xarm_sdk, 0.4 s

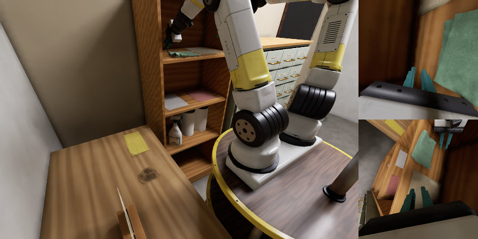R 664 -189 1273, 54 39 -75, 61 43 67, 20. L 809 102 1236, 81 -1 -58, -58 10 -81, 20. Camera -147 581 1363, 73 -44 -53, -51 -86 1
right.set_servo_cartesian([664.2, -189.4, 1273.2, 138.3, -0.3, 125.1])
right.set_gripper_position(156)
left.set_servo_cartesian([809.4, 101.7, 1236.4, -125.8, 4.6, -93.8])
left.set_gripper_position(154)

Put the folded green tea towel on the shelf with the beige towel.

right.set_servo_cartesian([664.3, -189.4, 1273.2, 138.3, -0.3, 125.1])
left.set_servo_cartesian([794.3, 75.9, 1237.2, -129.9, 16.0, -105.7])
left.set_gripper_position(185)
